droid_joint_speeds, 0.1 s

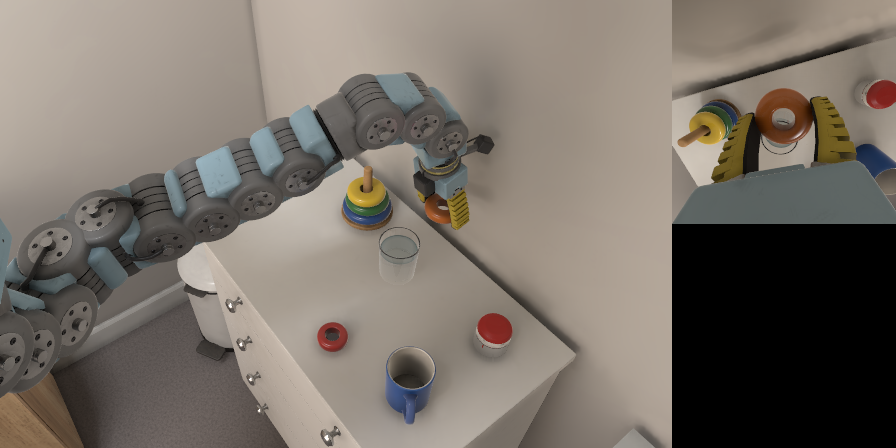R joints 34 33 24 4 -4 -33 -16, 367 -690 167, 8 -20 -98, -92 -39 0, 65. Torso joints 129. Base. Camera -307 -343 948, 65 -14 -74, -23 -97 -2

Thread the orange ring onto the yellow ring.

[-0.30, -0.04, 0.06, 0.06, 0.04, -0.06, 0.18, 0.32, 0.000, 0.000, 0.000, 0.00]
